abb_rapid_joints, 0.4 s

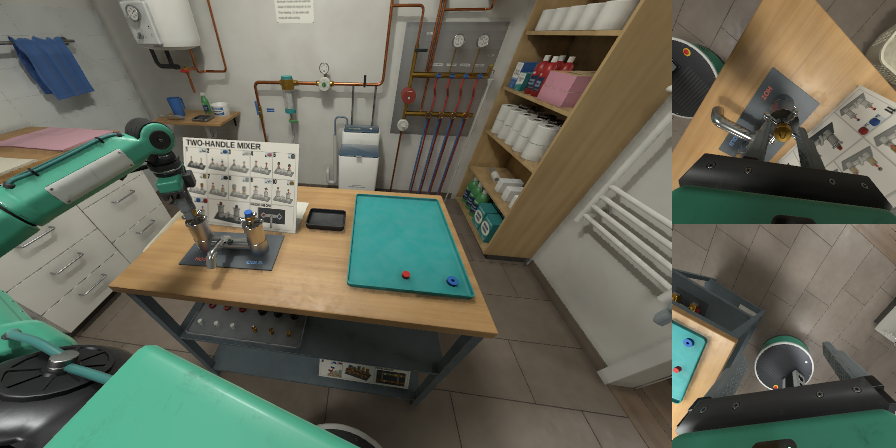R joints 103 82 -82 122 -77 106 -103, 421 -421 1042, 0 0 -100, -57 -82 0, 110. L joints 46 87 -34 99 89 -102 143, 468 597 976, 0 0 -100, 74 67 0, 38. Torso joints 561. Base. Camera 133 30 1361, 71 26 -65, 35 -94 0
T_ROB_R: MoveAbsJ [102.7,82.2,-81.5,122.1,-77.0,106.5,-103.2], vmax, fine, tool0;
T_ROB_R: g_MoveTo 110.0;
T_ROB_L: MoveAbsJ [45.8,86.6,-33.9,99.2,89.4,-102.1,143.4], vmax, fine, tool0;
T_ROB_L: g_MoveTo 37.7;
Set_torso [561.2];
Set_base [0.0,0.0,0.0];

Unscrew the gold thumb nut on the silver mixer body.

T_ROB_L: MoveAbsJ [45.1,86.5,-33.2,99.3,89.3,-102.2,94.1], vmax, fine, tool0;
Set_base [0.0,-0.1,0.0];
